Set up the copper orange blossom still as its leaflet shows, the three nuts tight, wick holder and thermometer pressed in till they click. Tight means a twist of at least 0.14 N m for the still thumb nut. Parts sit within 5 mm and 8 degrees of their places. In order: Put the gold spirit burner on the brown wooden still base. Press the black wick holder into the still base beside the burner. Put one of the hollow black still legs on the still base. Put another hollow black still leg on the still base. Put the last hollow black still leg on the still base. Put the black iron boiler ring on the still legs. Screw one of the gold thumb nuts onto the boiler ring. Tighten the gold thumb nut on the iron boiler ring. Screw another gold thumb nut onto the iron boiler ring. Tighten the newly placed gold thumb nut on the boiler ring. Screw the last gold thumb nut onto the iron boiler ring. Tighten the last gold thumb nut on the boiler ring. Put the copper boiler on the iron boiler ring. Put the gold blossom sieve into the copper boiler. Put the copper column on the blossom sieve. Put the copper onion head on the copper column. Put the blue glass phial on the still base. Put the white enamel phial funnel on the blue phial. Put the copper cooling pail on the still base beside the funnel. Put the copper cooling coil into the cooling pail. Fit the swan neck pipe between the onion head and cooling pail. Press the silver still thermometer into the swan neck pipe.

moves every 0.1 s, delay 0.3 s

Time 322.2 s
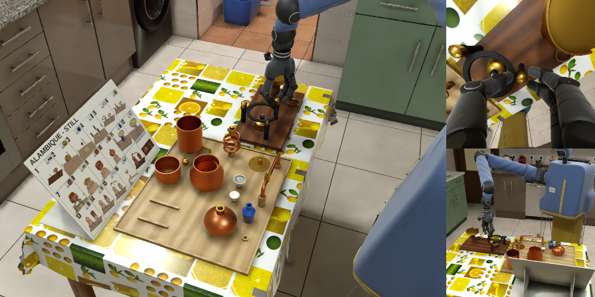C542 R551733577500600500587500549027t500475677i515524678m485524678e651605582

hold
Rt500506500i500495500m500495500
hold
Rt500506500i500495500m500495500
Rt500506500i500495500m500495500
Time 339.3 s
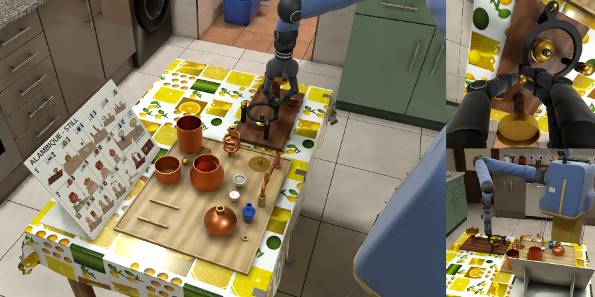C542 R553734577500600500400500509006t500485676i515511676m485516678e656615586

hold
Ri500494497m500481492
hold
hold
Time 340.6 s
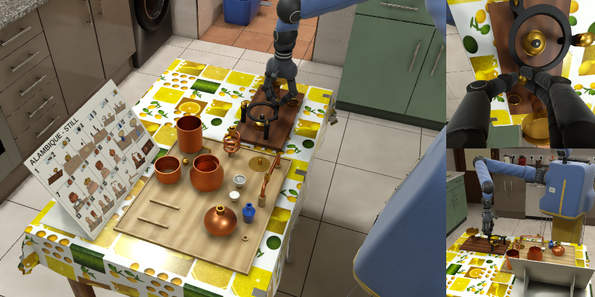C542 R553734576500600500413500550004t500485676i515507675m485517678e656617586

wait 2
Rt500510496m500489497
Rt500501500i500500499m500500501
Rt500499500i500502500m500501500
Rt500498499i500503500m500502499
R501497501501501500500t500497499i500505500m500503499
Rt500494500i500512502m500506500
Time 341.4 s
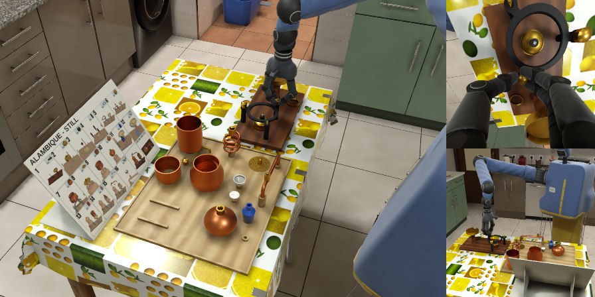C542 R552734576500600500417500556006t500484676i515507675m485518679e655615586

Rt500494500i500516503
Rt500496501i500516504m500501500
Ri500511502
Ri500502501
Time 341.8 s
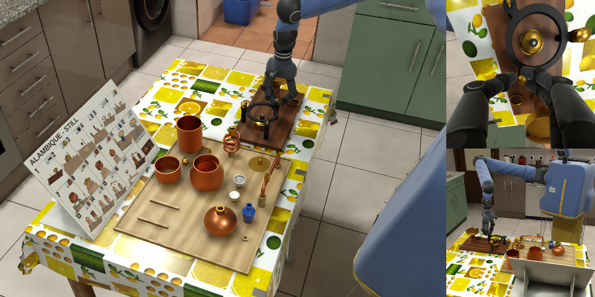C542 R552733576500600500417500556014t500480676i515511675m485522678e655615586

Ri500498500
hold
Rt500499500
hold
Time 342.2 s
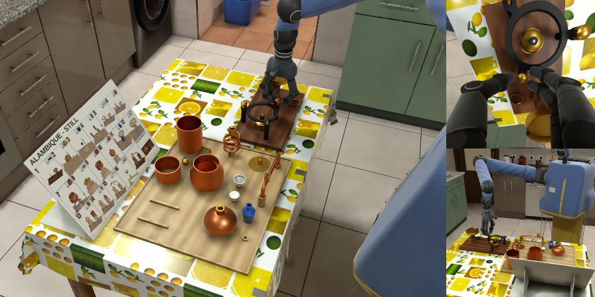C542 R553733577500600500418500557027t500476677i515526678m485524678e656615586

hold
R500496499500498500500
R500492499500496500500
R500486498500492500500
R500480498500488500500
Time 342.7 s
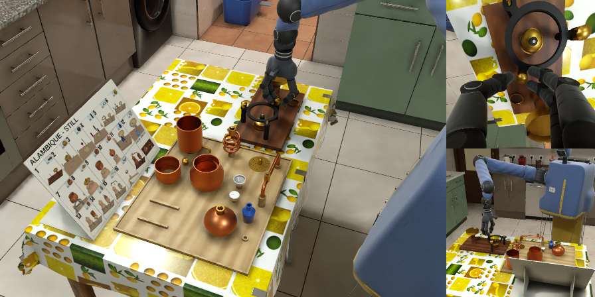C542 R553733577500600500417500556026t500475677i515524678m485524678e656615586

R500474498500485500500e502486495
R499471498500483500500e500475491
R497474497500483500500e496470489
R495479496500483499500e494477491
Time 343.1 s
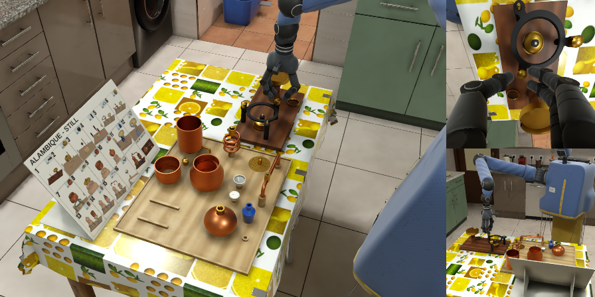C542 R553727577500600500410500544026t500475677i515524678m485524678e657612585

R493487493500482499500e491489495
R491493491500482500500e490494497
R490495491500482500500
R489495490500482500500
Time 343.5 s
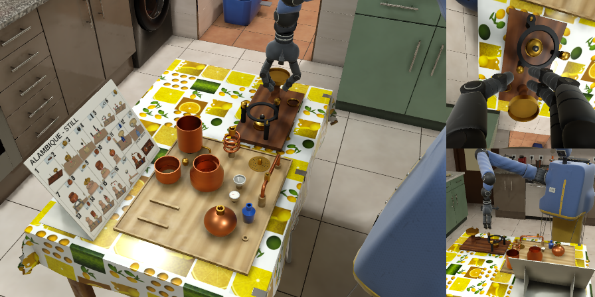C542 R551717576500600500402500518026t500475677i515524678m485524678e656600581

R489495489500482500500
R489495489500482500500
R489495489500482500500e488494496
R489495489500482500500e488493495
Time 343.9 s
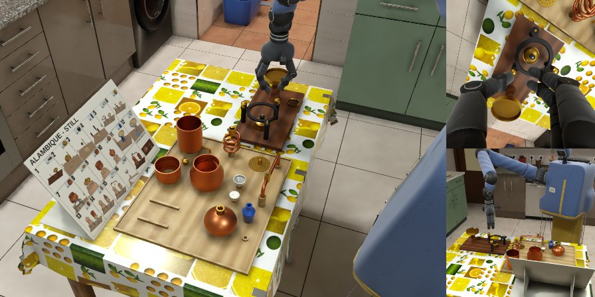C542 R546715572500600500401500490026t500475677i515524678m485524678e651597579

R490495490500482500500
R490495490500482500500
R489494490500482500500
R489495490500482500500e490501499
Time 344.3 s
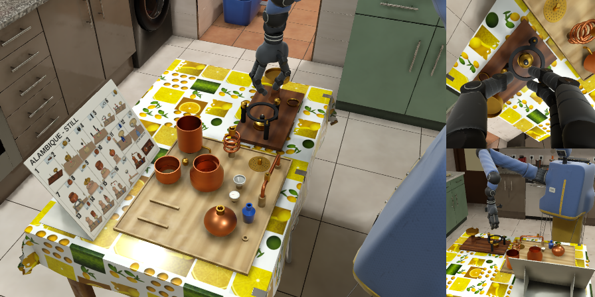C542 R542713568500600500407500462026t500475677i515524678m485524678e646594577

R489495489500481501500e490502499
R489495489500481500500e489500497
R487495489500482500500e486497496
R485497488500482500500
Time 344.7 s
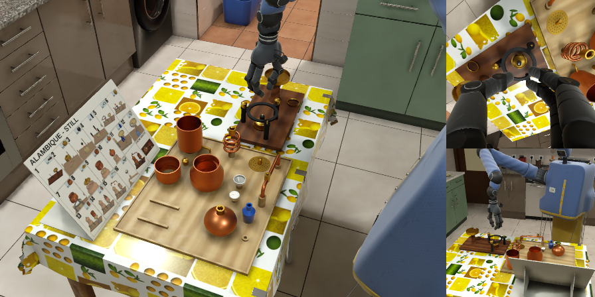C542 R537712564500600500422500438026t500475677i515524678m485524678e641592575

R483498487501482500500
R482499485500482500500
R480499485500482501500
R481500486500482501500
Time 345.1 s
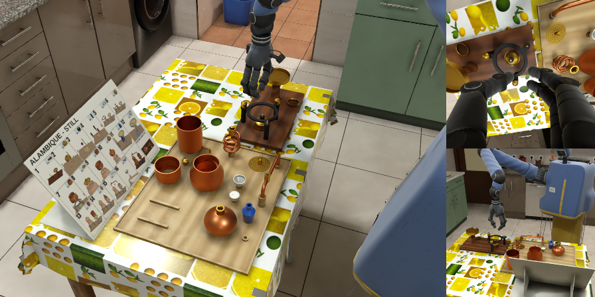C542 R531711559500600500443500418026t500475677i515524678m485524678e635590573

R481500485500482500500e479496490
R480499485500482500500
R480499485500482501500
R481499486500482501500
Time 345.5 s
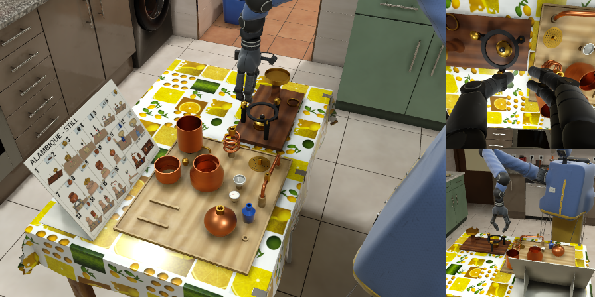C542 R522711554500600500468500405026t500475677i515524678m485524678e626589570

R481499487500482500500
R480499486500481500500
R481500485500481500500e479496488
R481500486501482501500
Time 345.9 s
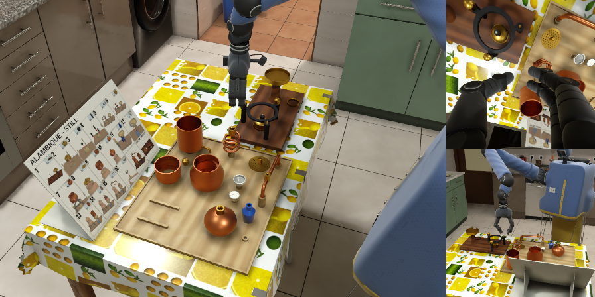C542 R513711548500600499495499400026t500475677i515524678m485524678e616587565

R480499486501482501500
R480499485500482500500
R481499485500482500500
R481499485500482501500
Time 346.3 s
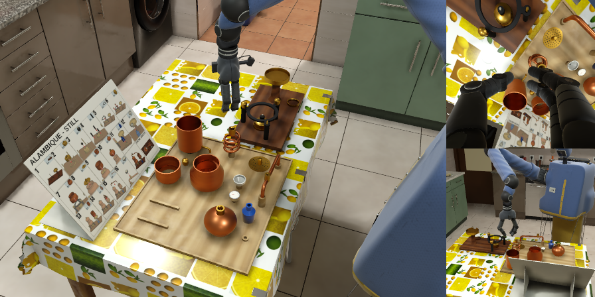C542 R506712543500600500521500402026t500475677i515524678m485524678e607585559

R481499485500482501500e481497485
R481499485500482500500
R481499485500482500500
R480500485500481501500
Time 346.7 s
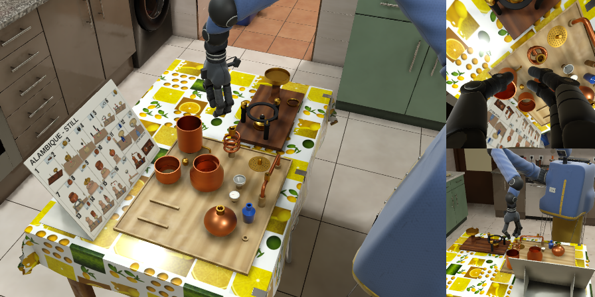C542 R496712536500600500550500414026t500475677i515524678m485524678e598584554

R481500486500481501500
R481499488500482500500
R480499487500482500500
R480500485500482501500
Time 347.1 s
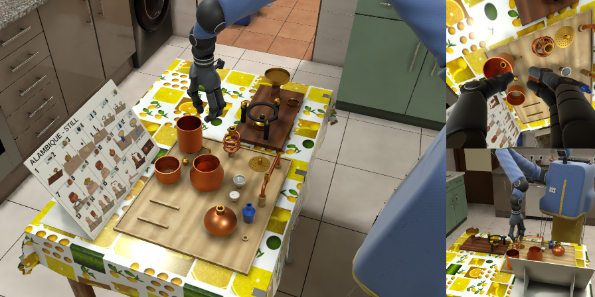C542 R487712530500600499573499432026t500475677i515524678m485524678e589582546

R480499485501482501500
R481499485501482501500e480498479
R482500485500482500500
R485502489500484500500
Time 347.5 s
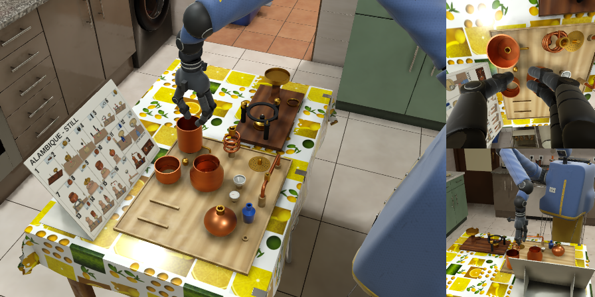C542 R478713525500600499589499455026t500475677i515524678m485524678e581581538

R489506492500488501500
R493510495500491501500e491513500
R496514497500493500500e492516503
R498517497500495500500
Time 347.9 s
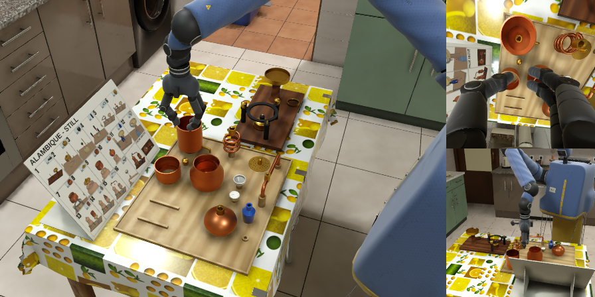C542 R470714519501600500598499479026t500475677i515524678m485524678e574580530

R499518497500496501500
R500518497500496501500e494518508
R501515498500497500500e494520509
R501509499501498500500e496516508
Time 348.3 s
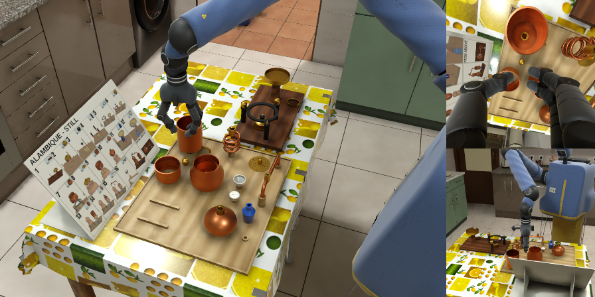C542 R469721518500600499599499489026t500475677i515524678m485524678e570585530

R500503499
R500500499500499500500
hold
hold
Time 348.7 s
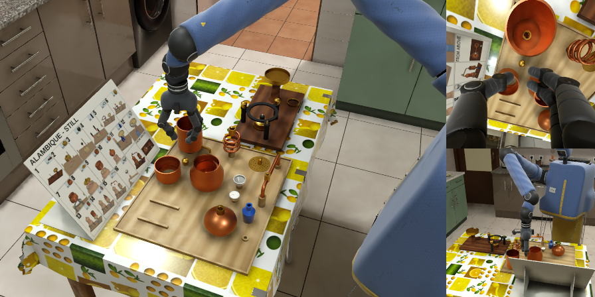C542 R469727518500600500600500493026t500475677i515524678m485524678e569591533

R501502499
R501506499
R501509499
R500511499
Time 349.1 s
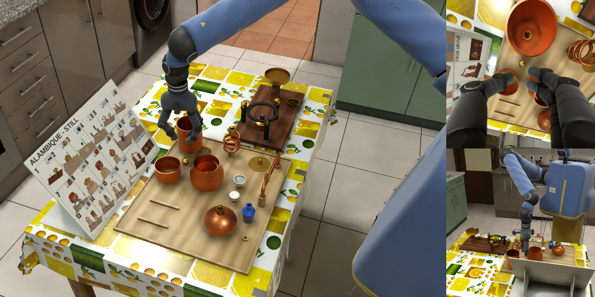C542 R469727518500600500600500494026t500475677i515524678m485524678e569592533

R501512499
R501513499
R500512499
R500512499
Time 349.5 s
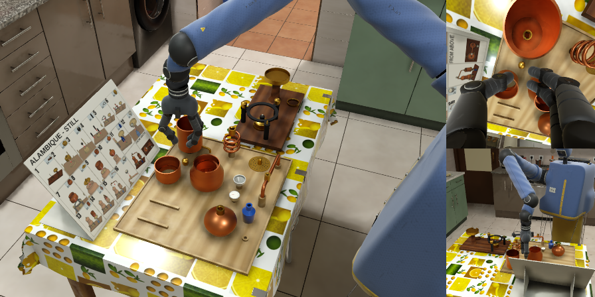C542 R469732518500600500600500494026t500475677i515524678m485524678e568594534

R500512499
R500512499
R500512499
R500511499
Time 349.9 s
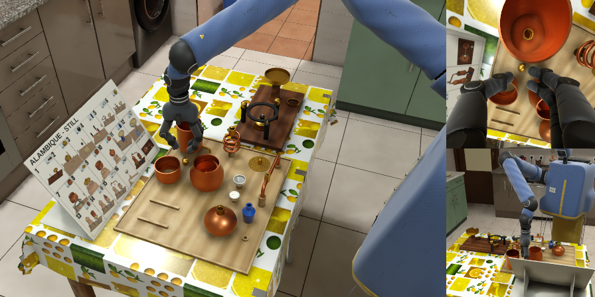C542 R469738519500600500600500494026t500475677i515524678m485524678e567598535

R500510499
R500507499e497513504
R500503498e498511504
hold
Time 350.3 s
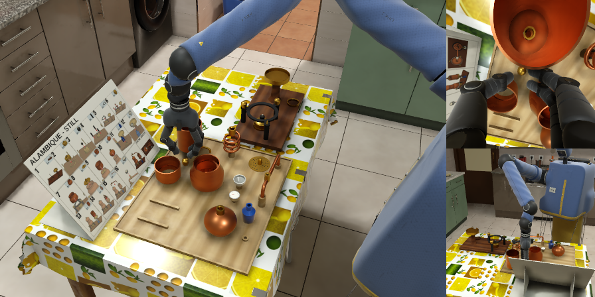C542 R469744519500600500600500494026t500475677i515524678m485524678e565602536

hold
R500502499
R500505499
R500508499
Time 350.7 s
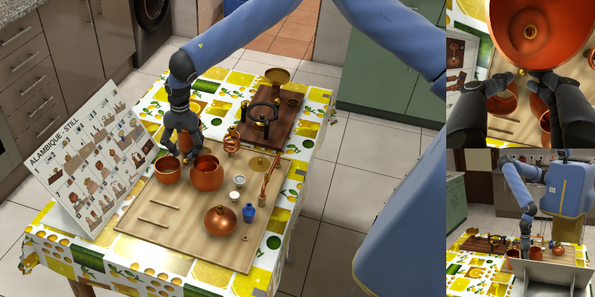C542 R469745519500600500600500494026t500475677i515524678m485524678e565605537

R500509499
R500508498
R500506498
R500505499
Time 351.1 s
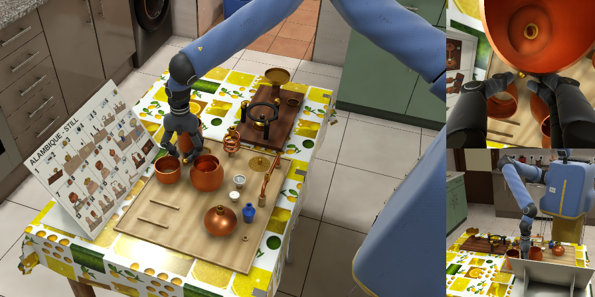C542 R469748519500600500600500494026t500475677i515524678m485524678e564606537

R500506499
R500506498
R500504498
R500502499
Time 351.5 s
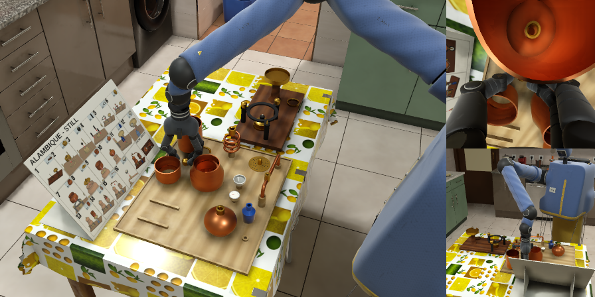C542 R469752519500600500600500494026t500475677i515524678m485524678e563609538

hold
hold
hold
Rt500506500i500495500m500495500
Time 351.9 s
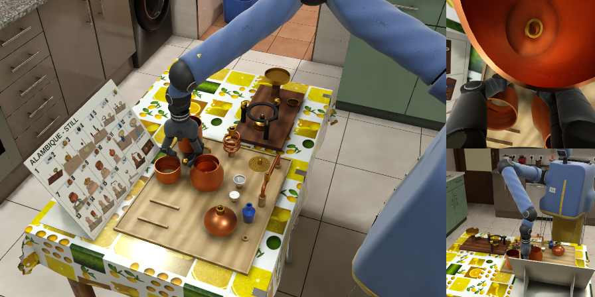C542 R469754519500600500600500494026t500475677i515524678m485524678e563611538

hold
Rt500506500i500495500m500495500
Rt500506500i500495500m500494500
Rt500505500i500495500m500494500
Rt500501500i500495500m500499500
Rt500505498i500497499m500496498
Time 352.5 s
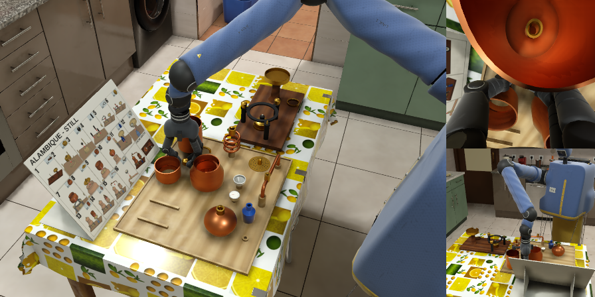C542 R469754519500600500600500494017t500480677i515520678m485520678e563611538

Rt500509496i500495497m500493497
Ri500495497
hold
Rt500508497i500494498m500493497
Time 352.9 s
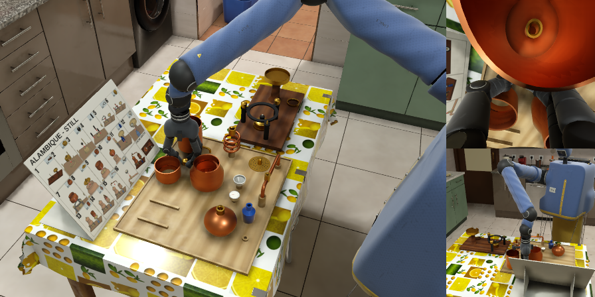C542 R469754519500600500600500494012t500482677i515516679m485517679e563611538

R501497499
R501494499
R500489499
R500485498
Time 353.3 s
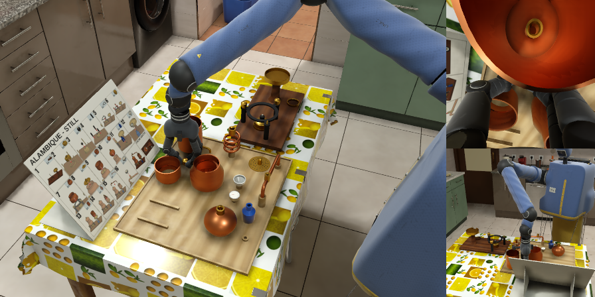C542 R469754519500600500600500494010t500484676i515516678m485516678e563611538

R500482498
R500481499t500509497i500493498m500493498
R500482500
R500482500m500492498
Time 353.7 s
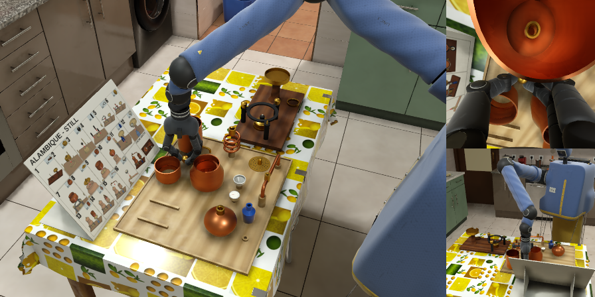C542 R469750518500600500600500494009t500484676i515516678m485516678e564608538

R500480499t500509496m500492497
R500476498
R500474498e503486494
R500470498
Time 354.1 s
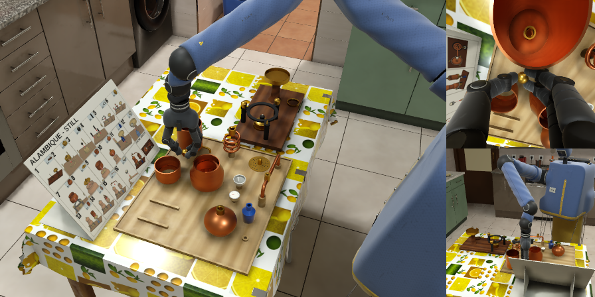C542 R469742519500600500600500494009t500484676i515516678m485516678e566603538

R500467498
R500466498i500492497m500492497
R501468499t500510496m500491497
R504470500
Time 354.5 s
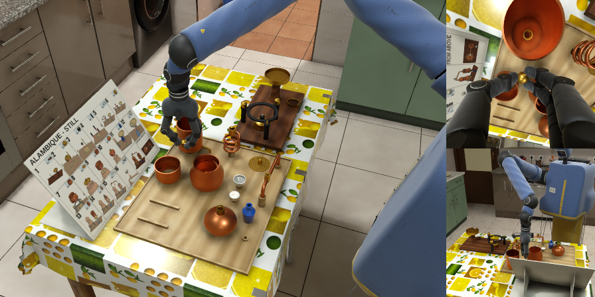C542 R469731518500600500600500494009t500485676i515516678m485516678e569596536

R509475503500501499500
R515481506500502499500i500491497
R523488510500503500500
R532495514500503500500e525492519
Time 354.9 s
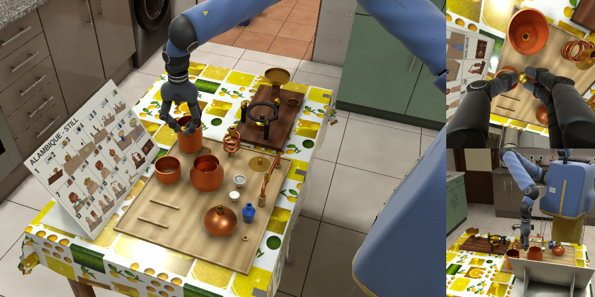C542 R470717519500600500600500494009t500485676i515516678m485516678e573588535

R538498516500503500500
R540497514500504500500
R540498514500504499500
R539498515500503499500
